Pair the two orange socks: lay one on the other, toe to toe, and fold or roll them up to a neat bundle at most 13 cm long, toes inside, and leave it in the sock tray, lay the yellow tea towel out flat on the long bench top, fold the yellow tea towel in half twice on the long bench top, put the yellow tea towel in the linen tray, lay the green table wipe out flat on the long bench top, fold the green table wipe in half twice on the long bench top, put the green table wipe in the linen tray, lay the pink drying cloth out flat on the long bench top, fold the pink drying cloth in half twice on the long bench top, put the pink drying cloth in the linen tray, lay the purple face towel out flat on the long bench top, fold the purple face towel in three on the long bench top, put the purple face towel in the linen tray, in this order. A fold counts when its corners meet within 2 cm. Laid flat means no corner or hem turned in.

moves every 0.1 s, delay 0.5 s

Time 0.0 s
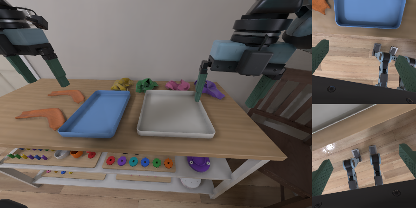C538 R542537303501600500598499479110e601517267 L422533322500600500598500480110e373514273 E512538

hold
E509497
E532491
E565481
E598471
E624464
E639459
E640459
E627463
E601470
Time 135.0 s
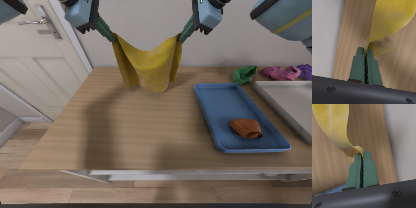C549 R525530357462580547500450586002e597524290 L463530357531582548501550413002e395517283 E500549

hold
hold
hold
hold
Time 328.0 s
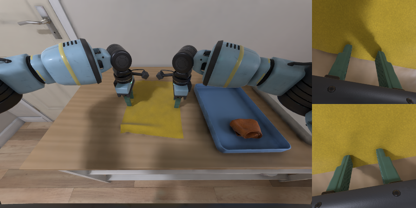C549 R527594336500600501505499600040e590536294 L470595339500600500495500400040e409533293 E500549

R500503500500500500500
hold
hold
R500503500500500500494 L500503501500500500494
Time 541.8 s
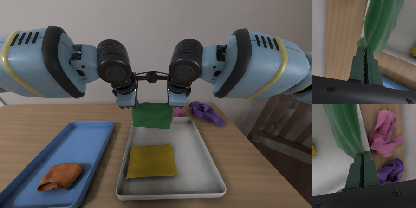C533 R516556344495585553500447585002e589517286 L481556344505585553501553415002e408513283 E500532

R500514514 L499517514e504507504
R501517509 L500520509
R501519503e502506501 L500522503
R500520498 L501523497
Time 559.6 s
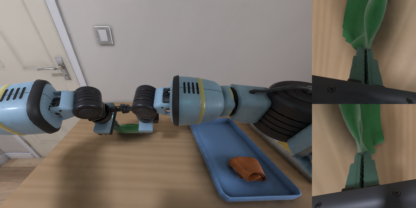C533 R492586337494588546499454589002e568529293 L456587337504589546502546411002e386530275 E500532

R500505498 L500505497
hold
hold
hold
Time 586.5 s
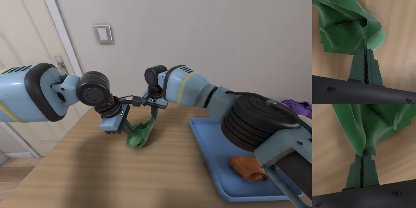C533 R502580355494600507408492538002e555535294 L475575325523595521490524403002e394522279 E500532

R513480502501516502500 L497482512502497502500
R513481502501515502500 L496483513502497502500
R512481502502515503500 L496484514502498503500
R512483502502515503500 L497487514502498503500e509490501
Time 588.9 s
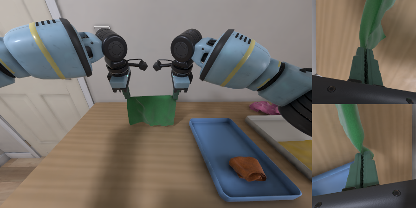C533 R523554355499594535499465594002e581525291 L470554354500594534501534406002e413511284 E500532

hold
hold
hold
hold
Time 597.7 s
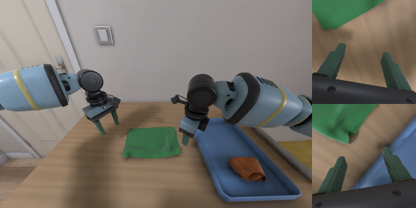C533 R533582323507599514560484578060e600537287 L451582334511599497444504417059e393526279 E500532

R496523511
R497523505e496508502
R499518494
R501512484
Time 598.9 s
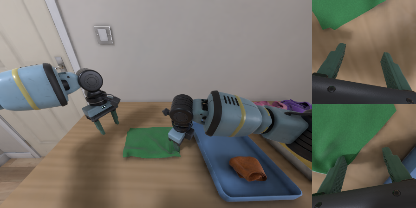C533 R530598323514597518562477575060e594543289 L451582334511599497444504417059e393525279 E500532

R505484482498501503500
R505480486497503506500
R505478488495504509500
R504478489494504510500
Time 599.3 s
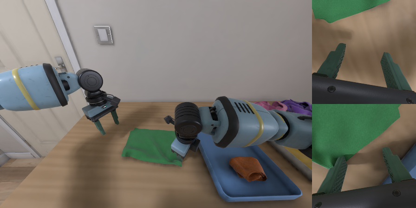C533 R531597313514597518562477575060e598543287 L451582334511599497444504417059e393525279 E500532

R502482492494504509500
R501487496496503506500
R500494499498501503500
R500498500
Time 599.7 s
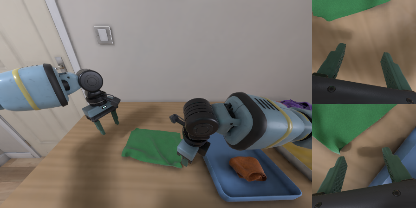C533 R533588306505599513567487573060e605541284 L451582334511599497444504417059e393525279 E500532

hold
hold
R499500505500497500500 L506501503500498501500
R499501510499493499493 L513501507500495502494
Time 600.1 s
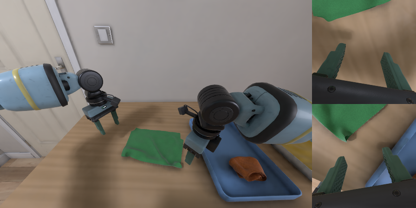C533 R534583304498600508570496572060e609540282 L451582334511599497444504417059e393525279 E500532

R498502515498489499500 L519502509501493503500e519495510
R496503519498487499496 L521503510501492503493
R495503521499486499500 L522504510501491503500
R495504521499486499496 L523506510501490503496
R495507522499487499500 L523508509501491503500
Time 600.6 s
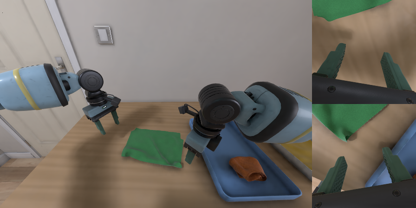C533 R534583305497600508567496574059e608540282 L453582335510599498446503416059e396525281 E500532

R495509523498488499495e486501507 L523510509500492503495e527500510
R494512523498488499500 L521513509500493503500
R495513522499489499500 L519515508500494502500
R496512516500492499500 L514514505500495501500
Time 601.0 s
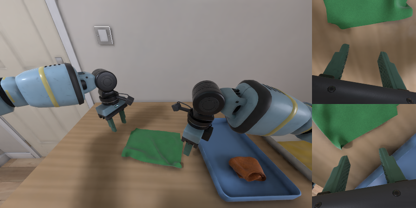C533 R532584314498600504552497586045e603541285 L462584339505600500457502410045e406525286 E500532

R497508510500495499500 L509510503500497501500
R499505504 L504504502
R500502501
L500500500
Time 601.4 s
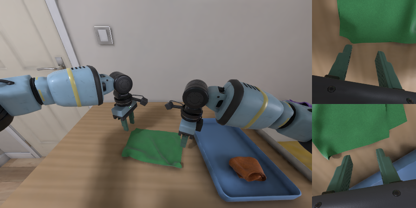C533 R530589323499600501535500594040e597543288 L472589343501600500468500405040e417526290 E500532

hold
R500500500 L500501500500499500500
R499505500500503500500 L500505502500498500500
R499511499500507500500 L501511503500497500500
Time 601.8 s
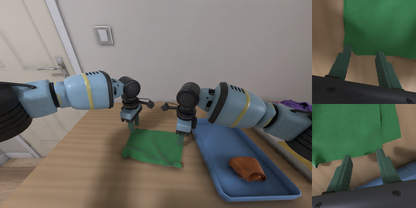C533 R529592327500600500529500596040e595544289 L475592344500600500471500404040e420528292 E500532

R499516500500506500500 L501516502500497500500
R500517501500503500500 L501518501
R499515500 L500515500
R500511500500501500500 L500511500
R500507500 L500507500e501499500
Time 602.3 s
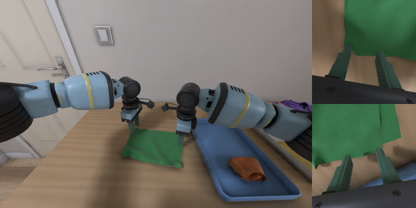C533 R529594327500600500532500595040e595545289 L475594345500600500473500404040e421529292 E500532

R500506500e501500500 L500505500
L500502500
hold
hold
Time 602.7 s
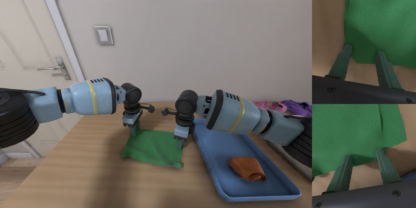C533 R529600327500600500536500593040e594549289 L475601345500600500475500403040e421533293 E500532

R500503500500500500494 L500502500500499500495
hold
hold
L500502501500501500497
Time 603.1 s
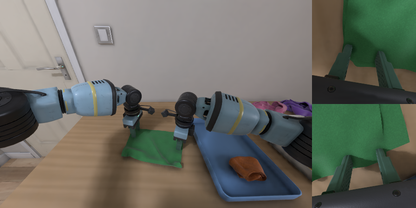C533 R529601327500600501537499593040e595548289 L475602345500600500475500403040e421532293 E500532

hold
hold
R500503501500500500494 L500502500500500500497
hold
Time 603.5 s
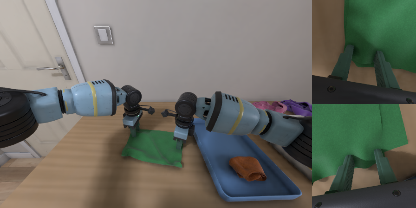C533 R529601327500600501537499593034e595548289 L475602345500600501476501403035e421532293 E500532

L500502500499500500497
R501503500
hold
hold
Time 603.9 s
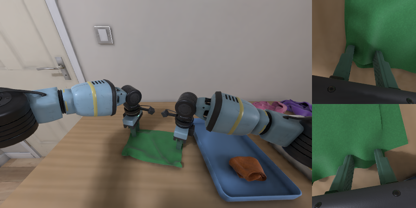C533 R529601327500600501537499593034e595548289 L475602345500600501475501403029e421532293 E500532

R500503500500499500494 L500502500500500500497
hold
L500502500500500500497
hold
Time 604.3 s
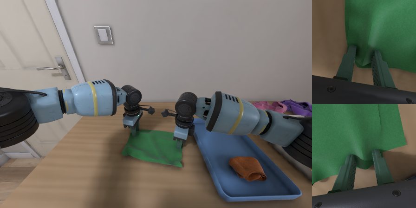C533 R529601327500600501537499593029e595548289 L475601345500600500475500403026e422532293 E500532

hold
R501503500500500499494 L500502500500500500496
hold
hold
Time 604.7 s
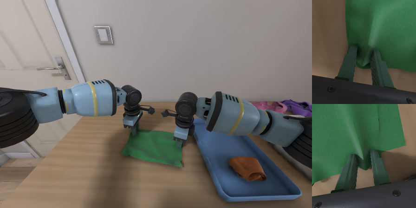C533 R528601327499600501536499593023e595548289 L475602345500600501476501403021e421532293 E500532

R501503500499500500494 L500502500499500500494
hold
hold
hold
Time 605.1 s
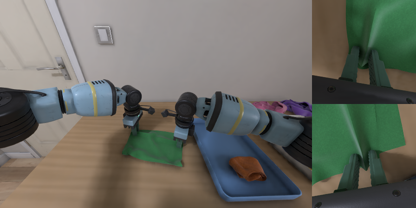C533 R529601327500600501536499593017e595548289 L476602345500600501476501403017e421532293 E500532

R501503500500500500497 L500502500500500500497
R501503500500500500504 L500502500500500500504
hold
R500503500500500499514
R500503500500500499495 L499502500500500500495
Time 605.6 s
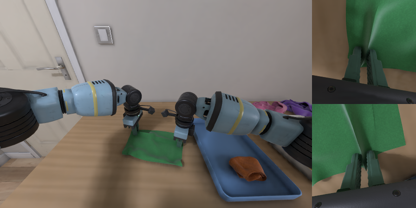C533 R529601327500600500536500593011e595548289 L475601345500600500476500403011e422532293 E500532

hold
hold
hold
hold
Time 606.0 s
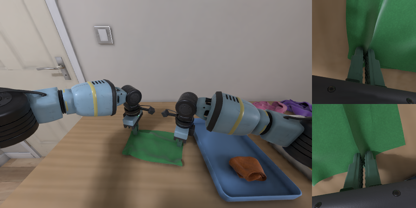C533 R529601327500600501537499593009e595548289 L476601345500600501476501403006e421532293 E500532

hold
R501502500 L499501500
R501498500 L498496498
R501492500 L497491496
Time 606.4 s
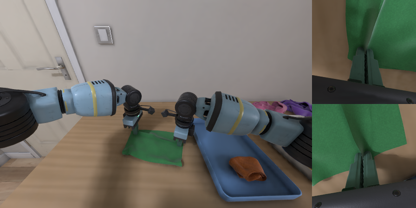C533 R529601327500600501537499593002e595548289 L475601345500600501476501403002e421532293 E500532

R500484499500499500500 L496484494
R498479498501498500500 L495480493500499500500
R497479498502495500500 L494479493502497500500
R495480499503492499500 L494481492503496500500
R494480500503491499500 L494480492503496499500
R493482500503492499500 L494481492503496499500e487486492
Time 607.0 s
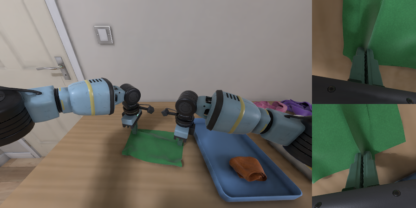C533 R529597327500600501536499593002e595546289 L474598344500600501476501403002e419530291 E500532

R493486501502494499500 L495485493502496499500
R495491501502496499500 L497491495501497500500
L499496498
R500499500500499500500
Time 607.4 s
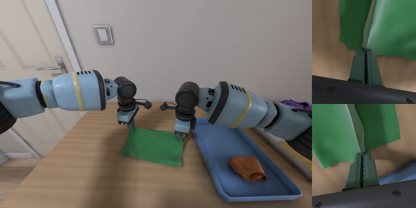C533 R527588327501600505527495596002e594542289 L472589340500600505481505402002e413524289 E500532

hold
hold
R499491502503499500500e500491499 L500491501503500500500
R499481504505498499500 L499481502505499499500
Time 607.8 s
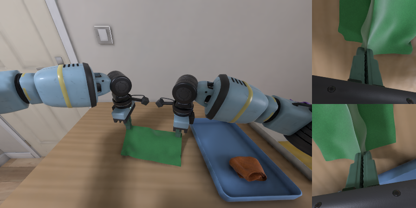C533 R525584327501600508520492598002e592540290 L470584338501600507485507401002e410521287 E500532

R500470507507497499500 L499472503508498499500
R500466509509496499500 L499469504509497499500
R500464513510496498500 L500464506509498498500
R500465515510496498500 L500463506509498498500
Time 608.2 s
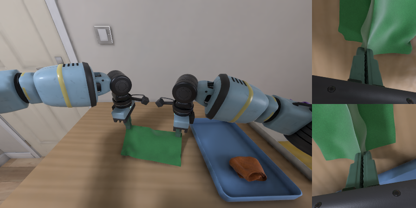C533 R525583327501600509519491598002e592539290 L470583338501600508485508402002e410520286 E500532

R499465518510496499500 L499464508510497499500
R499465520510496499500e495480497 L498464511511497500500e498492495
R499466523510497499500 L498467515510497499500e499500499
R499468525510497499500 L497469518510497499500
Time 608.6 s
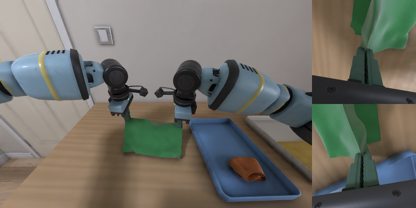C533 R525570331503598521514479597002e591532289 L470570340502598521488521403002e407514283 E500532

R499470526510497499500 L497470521510497499500
R500471526510497499500 L498470522510497500500
R500472528510497500500 L499471523510497500500e508501504
R500472529511497500500 L500472524510497499500
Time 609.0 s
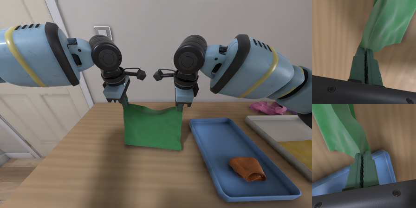C533 R525554340503594535508465593002e589523288 L469554345503594535492535407002e406511281 E500532

R499472529510498499500 L499474526510497499500
R499471529510498500500 L500472526510498500500
R499471529510498500500 L499472526509499500500
R500473530510499500500e485489498 L500473526509499500500
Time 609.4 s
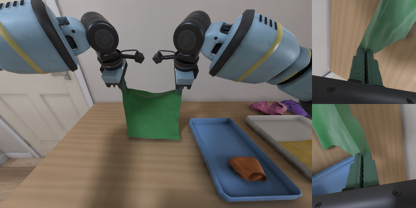C533 R524540353501587550503450587002e585518288 L469540356501587550497550413002e408509281 E500532

R499474531510499500500 L500475528510498500500
R499477530509499500500 L501477528510498500500
R500482523507499500500 L501482522507499500500
R500489515505499500500 L500489514505500500500
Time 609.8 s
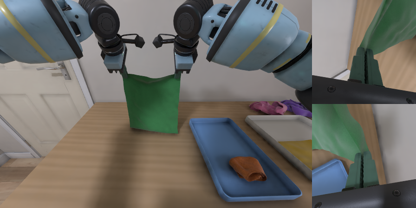C533 R524528366500579561500439579002e579514288 L468528367500579561500561421002e414507282 E500532

R500495508 L499494507503500500500
hold
R499500500501500500500
hold
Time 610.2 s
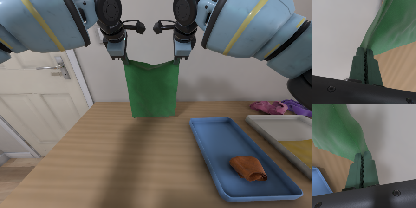C533 R524519376499572569499431572002e571510287 L469519376499572569501569428002e422505283 E500532

hold
hold
hold
hold
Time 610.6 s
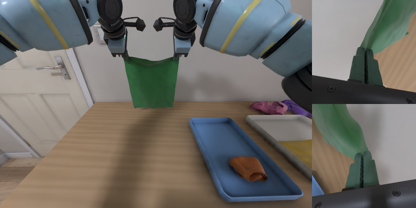C533 R524517378499570571499429570002e570510287 L468518378499571571501571429002e422505284 E500532

hold
hold
hold
hold
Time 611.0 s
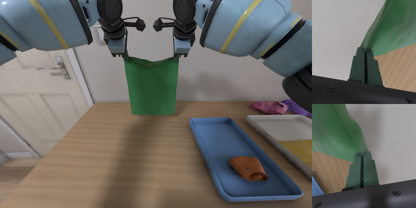C533 R524517378499570571499429570002e571510287 L468518378499571571501571429002e422505284 E500532

hold
hold
hold
hold
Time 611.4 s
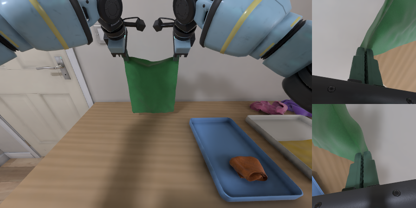C533 R524517378499570571499429570002e571510287 L468518378499571571501571429002e422505284 E500532

hold
hold
hold
hold
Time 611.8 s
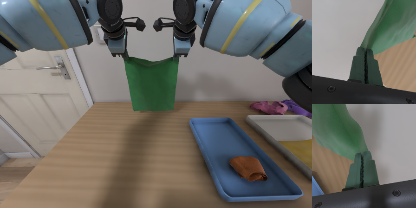C533 R524517378499570571499429570002e571510287 L468518378499571571501571429002e422505284 E500532

hold
hold
hold
hold
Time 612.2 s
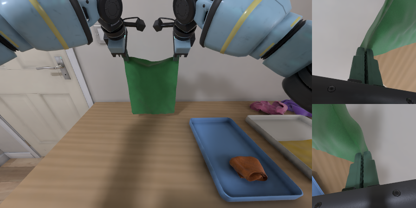C533 R524517378499570571499429570002e571510287 L468518378499571571501571429002e422505284 E500532

hold
hold
hold
hold
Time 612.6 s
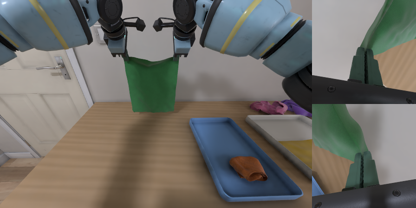C533 R524517378499570571499429570002e571510287 L468518378499571571501571429002e422505284 E500532

hold
hold
hold
hold
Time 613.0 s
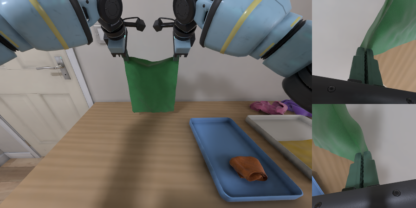C533 R524517378499570571499429570002e571510287 L468518378499571571501571429002e422505284 E500532

hold
hold
hold
hold
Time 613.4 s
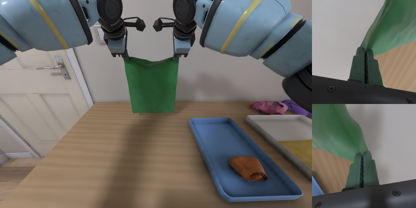C533 R524517378499570571499429570002e571510287 L468518378499571571501571429002e422505284 E500532

hold
hold
hold
hold
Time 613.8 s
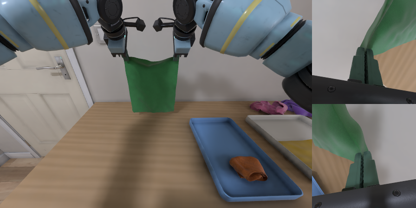C533 R524517378499570571499429570002e571510287 L468518378499571571501571429002e422505284 E500532

hold
hold
hold
hold
hold
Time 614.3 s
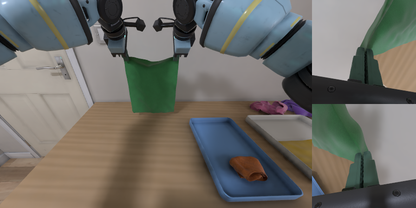C533 R524517378499570571499429570002e571510287 L468518378499571571501571429002e422505284 E500532

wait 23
R500501507 L500500507
R500501514 L500501514
R499503521 L500503521e520502505
R500505522 L500505523
R500512511500500500500 L501511512500500500500
R500518498499500500500 L501518499499500500500
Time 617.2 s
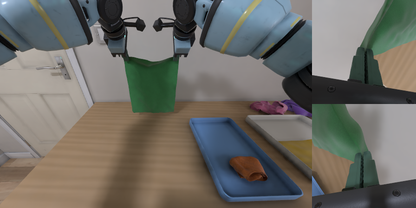C533 R524518380499570571499429570002e569510288 L468518380499571571501571429002e424506284 E500532

R500517487498500500500 L501516487498500500500
R500513479497500500500 L501514479497500500500
R500510475496500500500 L500510475497500500500
R501508473496500500500e522499498 L500508474496500500500
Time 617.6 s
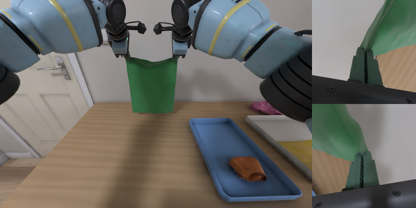C533 R524521386499571571499429571002e562513289 L469521387499571570501570429002e431508287 E500532

R501508473496500500500 L500508474496500500500
R501507473496500500500 L500507474496500500500
R501508473496500500500 L500507474496500500500e485495493
R501508474496500500500 L500507473496500500500
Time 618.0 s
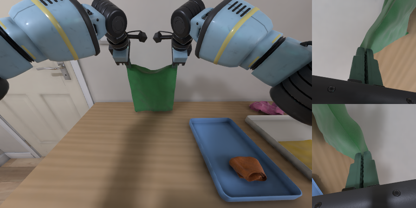C533 R524528377499574568499432574002e572515289 L469528378499574568501568426002e422509286 E500532

R501508474496500500500 L500507473496500500500
R500508474496500500500 L499507474496500500500
R500508474496500500500e511498496 L499508474496500500500e487508498
R500508474496500500500 L499508473496500500500
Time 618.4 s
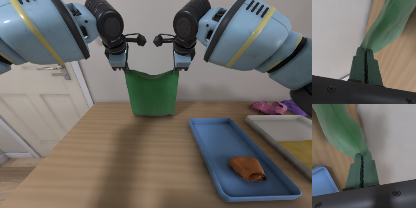C533 R524531367499577564499436576002e581515288 L469531368499577564501564423002e414508283 E500532

R501508474496500500500 L500509474496500500500
R501508474495500500500 L502508474496500500500
R501509474495500500500 L501510474495500500500
R500509474495500500500 L500510475495500500500
